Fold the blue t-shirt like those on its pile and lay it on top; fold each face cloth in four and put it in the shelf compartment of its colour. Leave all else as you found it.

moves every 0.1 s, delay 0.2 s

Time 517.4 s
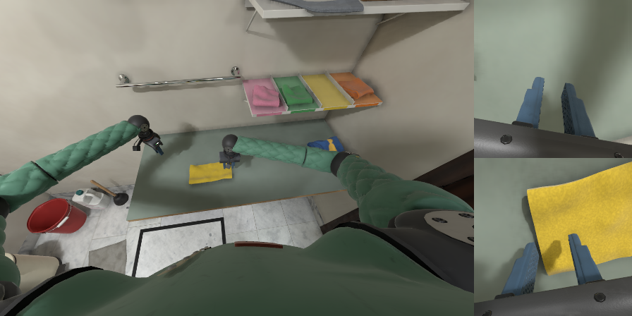C555 R488703374490600499402490485042e613636334 L390683386505600501415504552023e329605275 E491554

R502513499
R501510498
R500508498
hold
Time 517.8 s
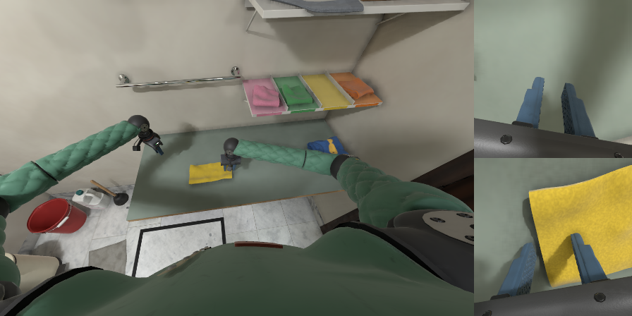C555 R489709374490599498402490485042e613638333 L390683386505600501415504552023e329605275 E491554

hold
hold
R499503498500500500492 L501499500
R498503498
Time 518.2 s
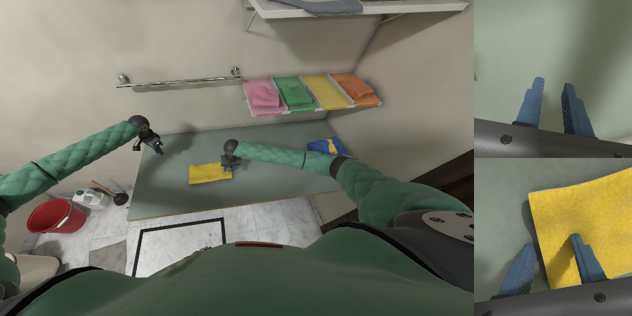C555 R489710375490599499402490485042e612638333 L390683386505600501415504552023e329605276 E491554

R497503498500500500492
hold
R500503499500500500492
hold
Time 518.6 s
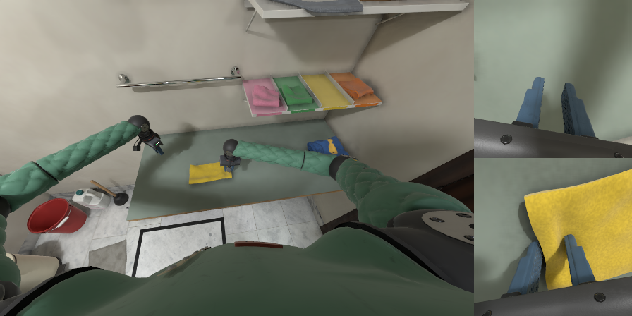C555 R488710374489599499402489485027e612639333 L390683386505600501415504552023e329605276 E491554

R502503499500500500492
hold
R501504499500500499493
hold
